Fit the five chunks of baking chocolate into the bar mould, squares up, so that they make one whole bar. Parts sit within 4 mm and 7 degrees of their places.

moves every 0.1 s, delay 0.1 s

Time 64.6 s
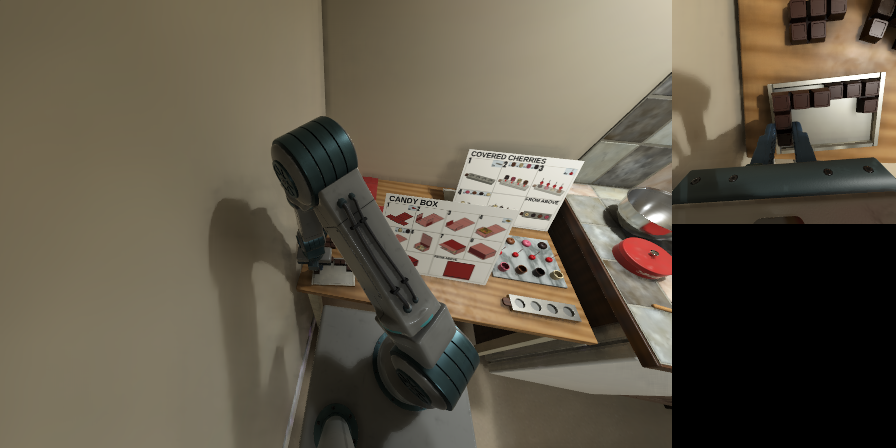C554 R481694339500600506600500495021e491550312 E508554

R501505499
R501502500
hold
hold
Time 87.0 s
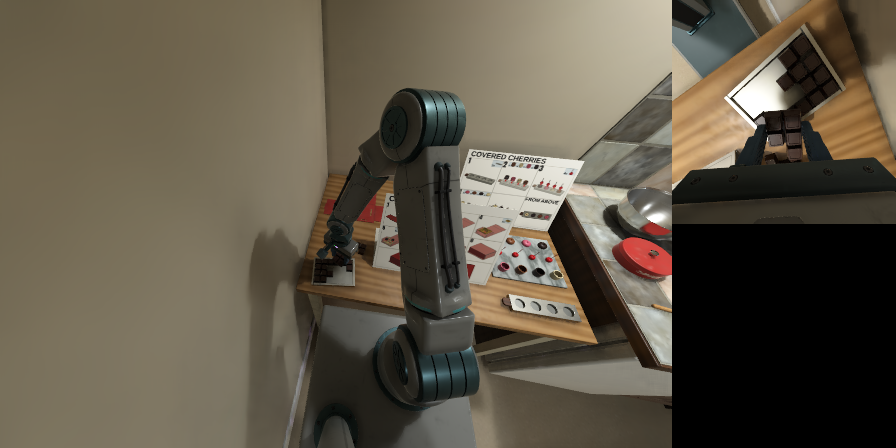C554 R503687344500600501418500557044e530546327 E508554

R508503480500481500500
R507503482500481499500
R506503484500481499500
R504505488499482500500
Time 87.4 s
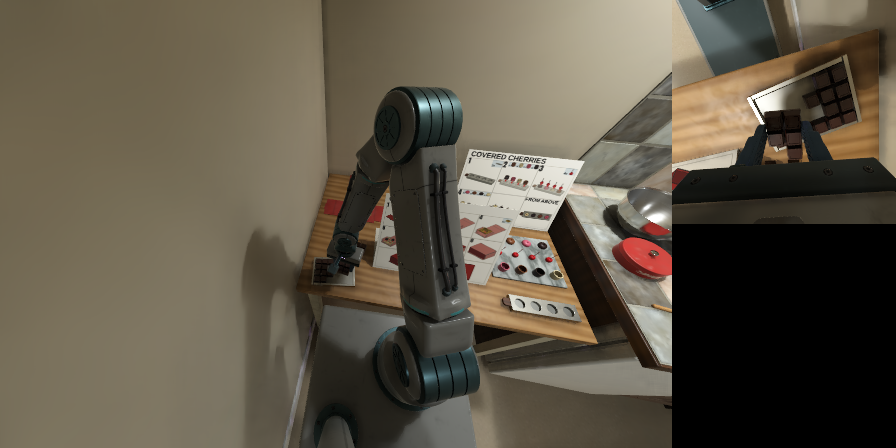C554 R507689335500600501404500529044e525544324 E508554

R504507491499483500500
R502510496500487500500
R501511498501492500500
R500511499
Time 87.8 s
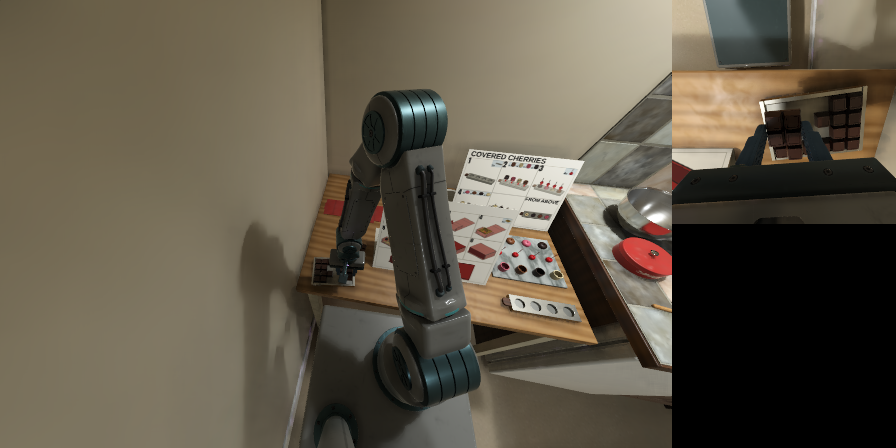C554 R508692332500600500400500508044e521546324 E508554

R500509500500499500500
R501505501
hold
hold
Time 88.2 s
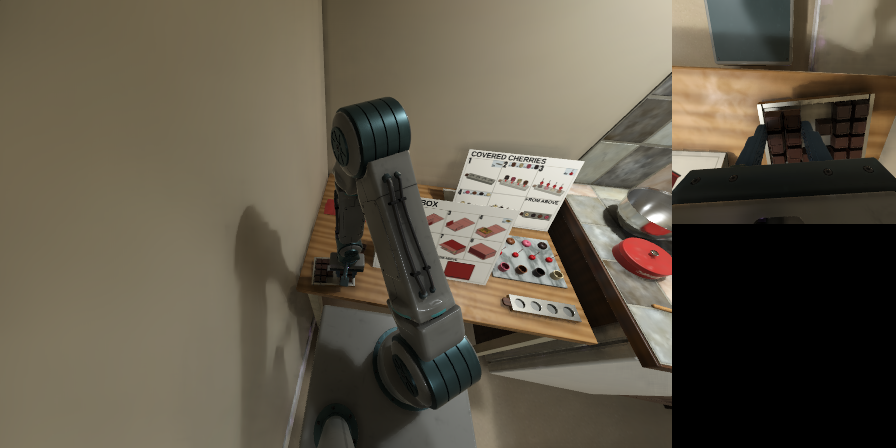C554 R508695332500600500400500505044e511549323 E508554

hold
R500501500
R500502500
R499504500
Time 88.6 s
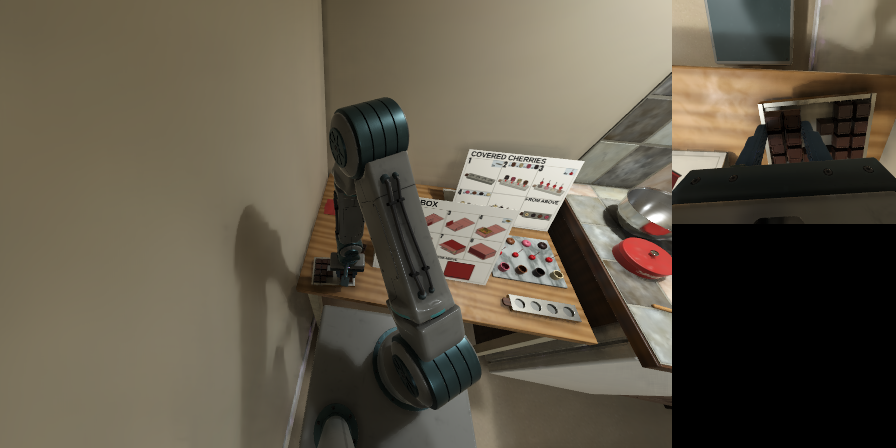C554 R508695332500600500400500505044e510549323 E508554

R500504501e490505499
R500504501500499500500e493504500
R500503500
hold
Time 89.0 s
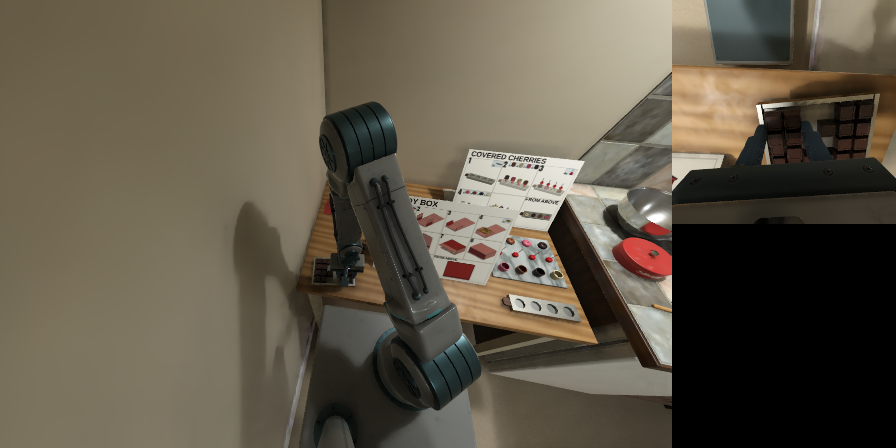C554 R508697332500600500400500505044e506551323 E508554

hold
hold
hold
R500501501
R501502501
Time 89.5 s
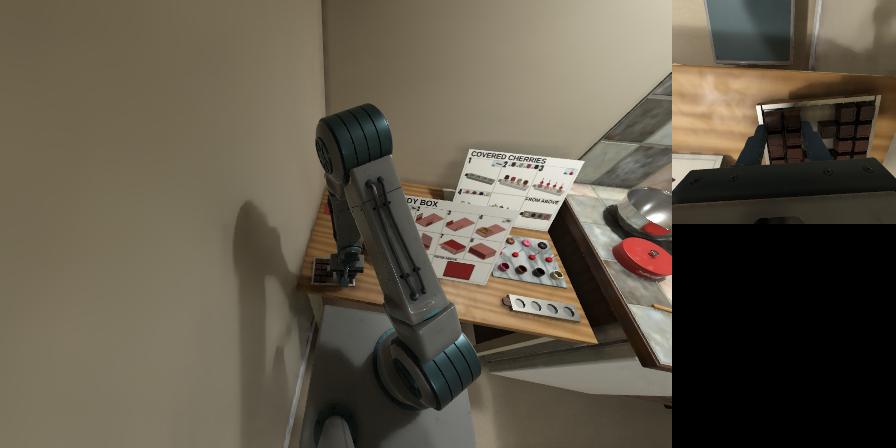C554 R508698332500600500400500504044e505551323 E508554

R501503501
R501503500
R501502500
R501502501
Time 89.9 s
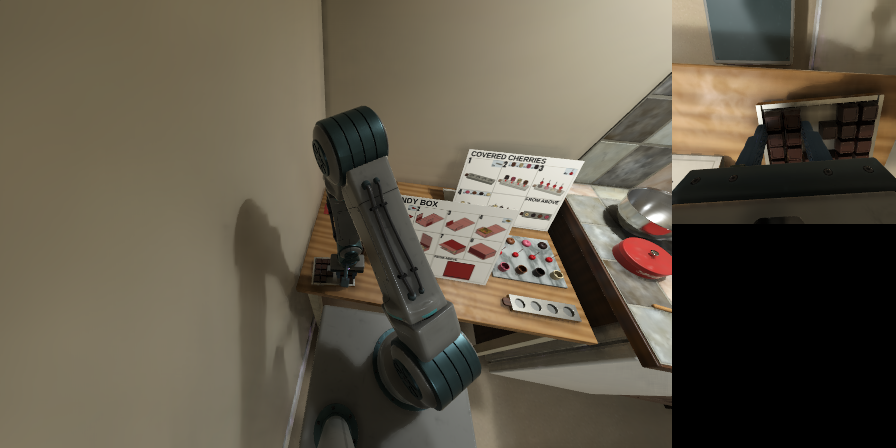C554 R508699333500600500400500504044e503552323 E508554

hold
R500501500
hold
hold
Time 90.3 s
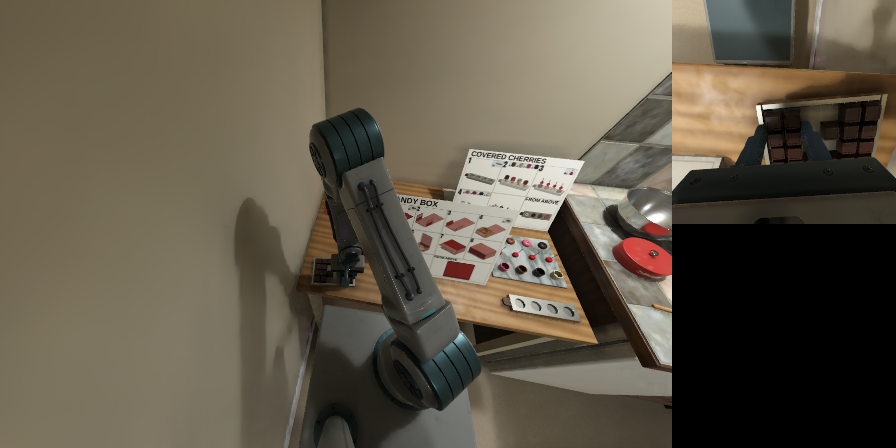C554 R509699333500600500400500504044e502553323 E508554

hold
R500500500500500500514
R500500500500500500511
hold
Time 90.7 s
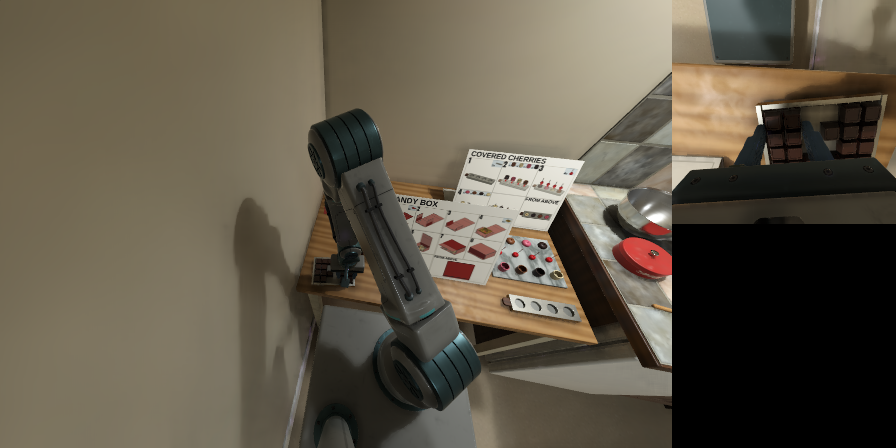C554 R509699333500600500400500504055e502553323 E508554

hold
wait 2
R500496499
R500492499
R501487499
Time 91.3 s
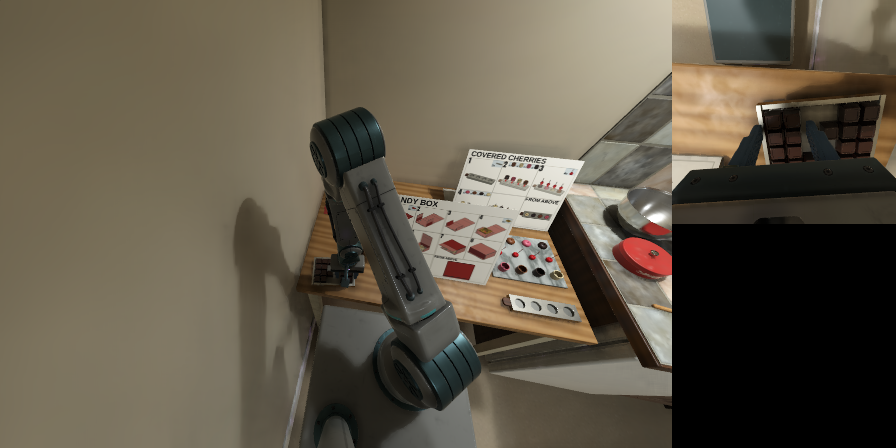C554 R509698333500600500400500504055e503553323 E508554

R501484500
R501482501
R501482501
R500485500
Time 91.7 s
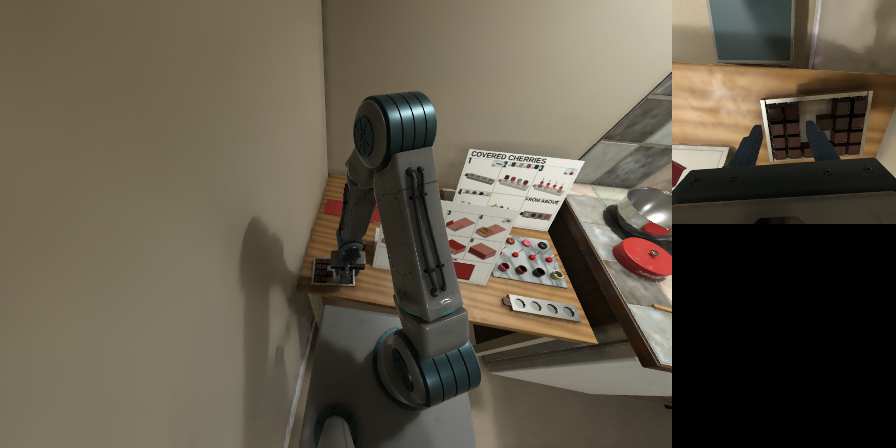C554 R509692333500600501400500504055e519547324 E508554

R499490499
hold
R500499499
hold
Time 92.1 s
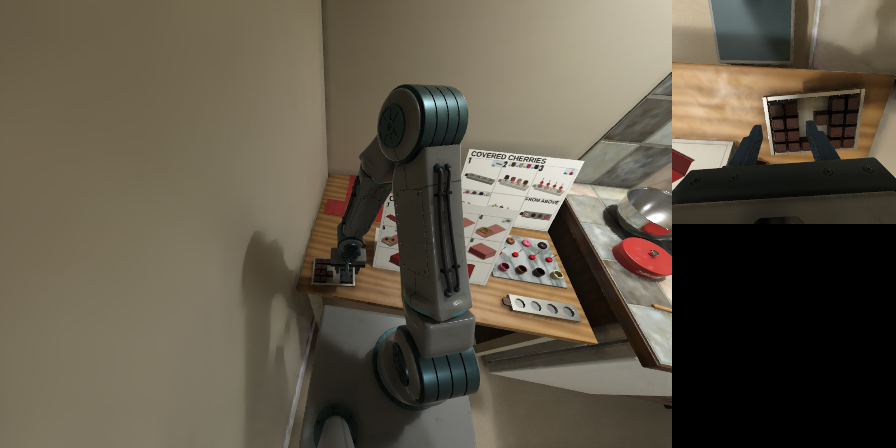C554 R509688332500600500400500504055e528544324 E508554

R500500500
R501500502500501500503
R501499511500503500500
R503499522500506500496
R506499534500510500500
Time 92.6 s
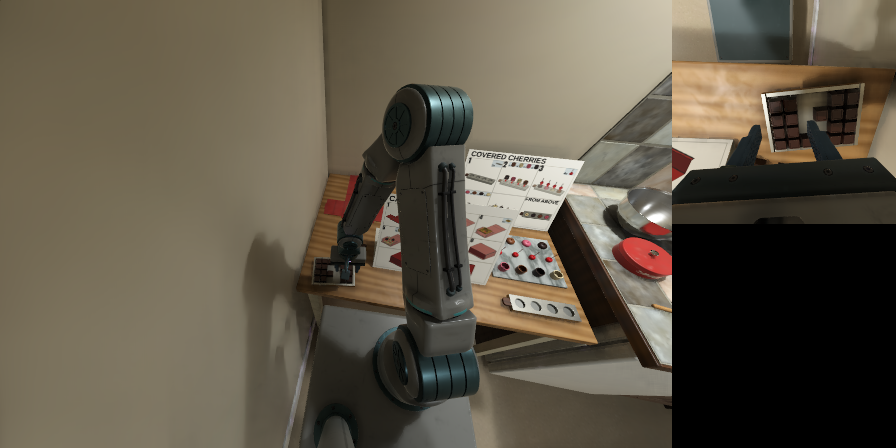C554 R509688337500600500400500509054e533545326 E508554

R507499541500512500496
R507501542500512500500
R506504539500511500496
R505509536500511500500
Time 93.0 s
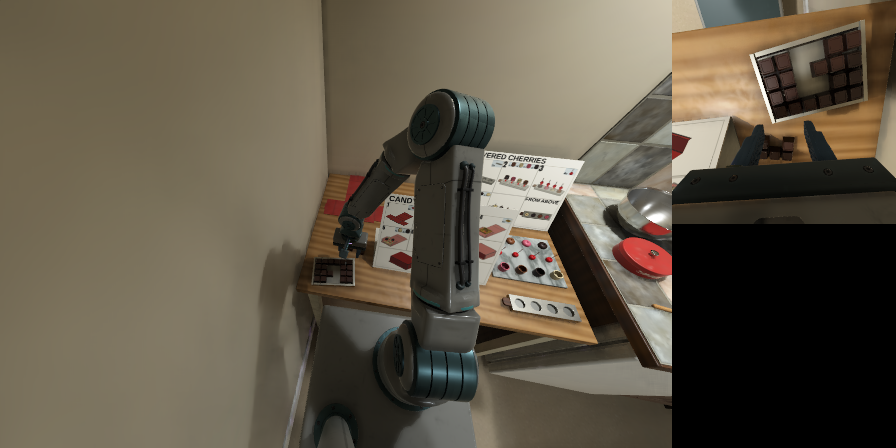C554 R512688354500600500403500525046e544551331 E508554

R505513532500510500496
R504514524501508501500
R503512517501506500496
R501507508
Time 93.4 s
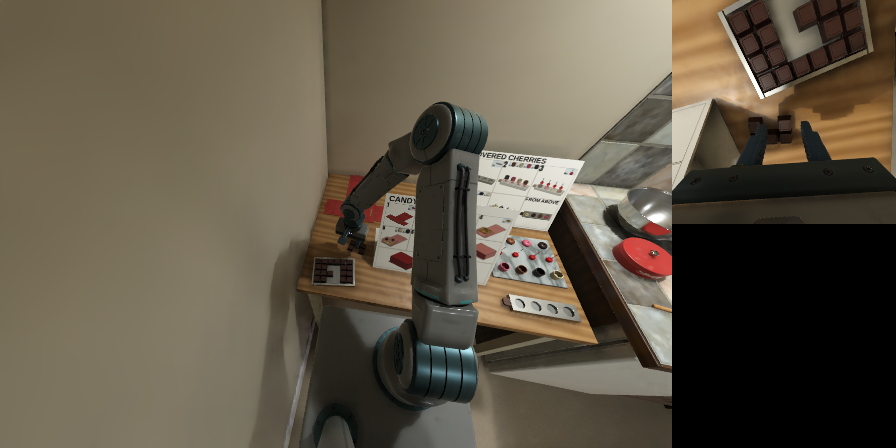C554 R513693363500600500407500536038e546557336 E508554

R500503503500501500500
hold
R501499500
R500500500500500500497
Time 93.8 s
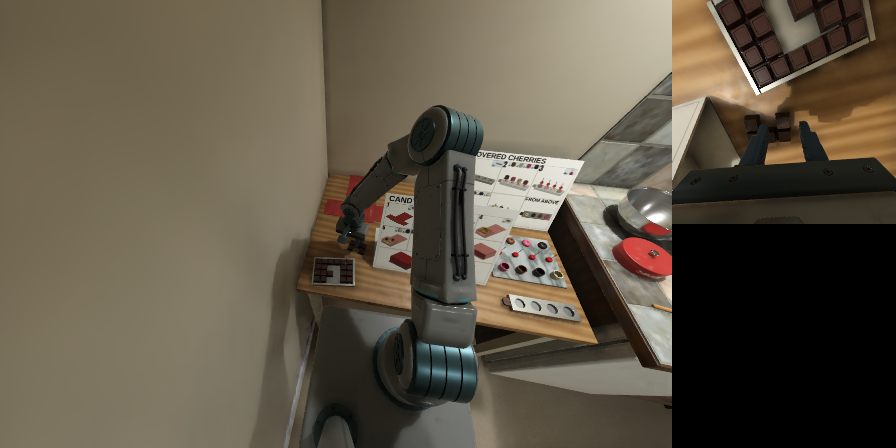C554 R513695365500600500407500538038e546559338 E508554

R500502500
R500504499
R500508499
R500510500
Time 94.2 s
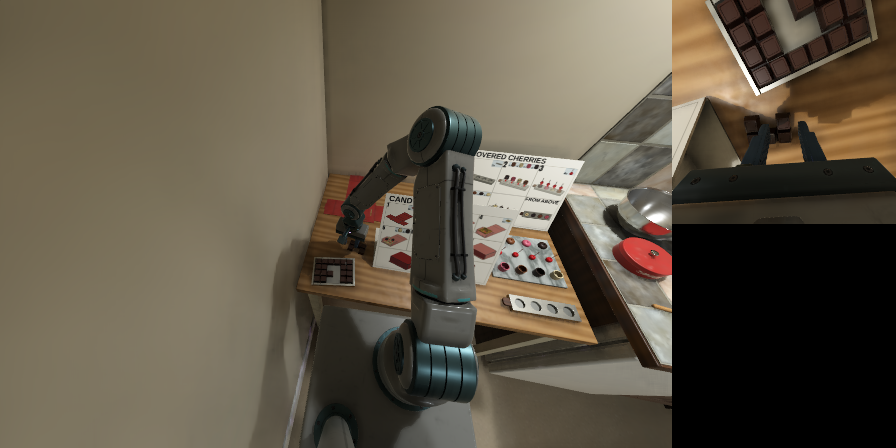C554 R514696365500600500408500538035e546560338 E508554

R500511500
R501511500500500500497
R501509500500500500507
R501506500
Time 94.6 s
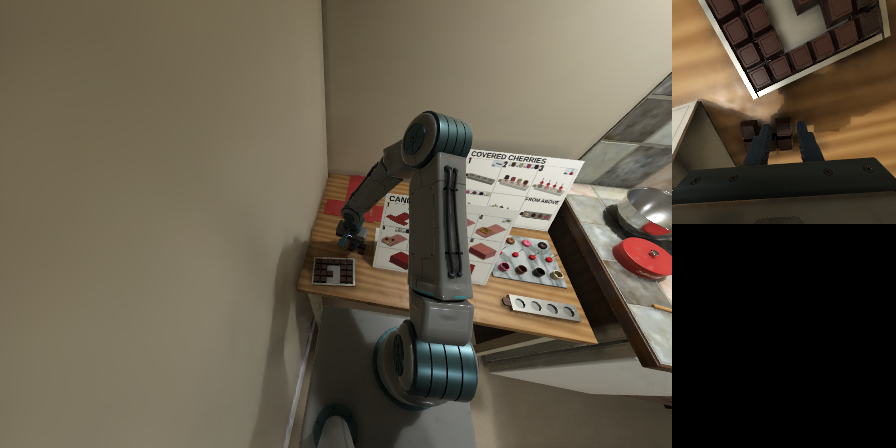C554 R514701365500600500408500538032e544563340 E508554

R500503500
hold
hold
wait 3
R500500500500500500496
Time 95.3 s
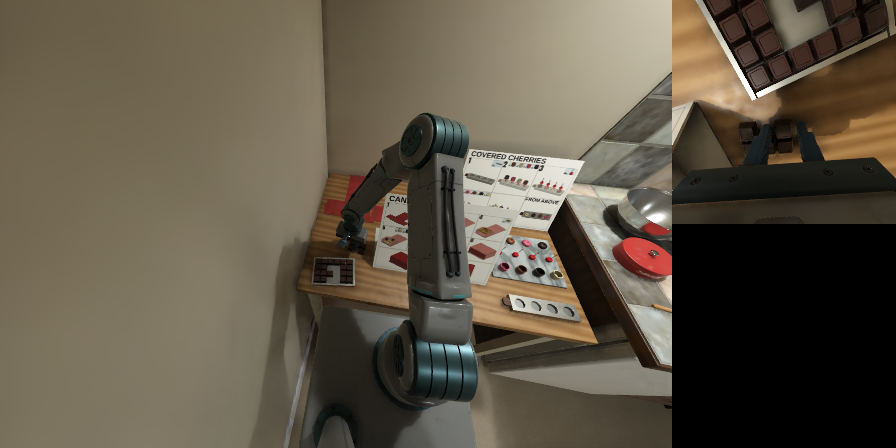C554 R514701365500600500408500538032e544564341 E508554

hold
R500500499500500500496
hold
R500500500501500500496
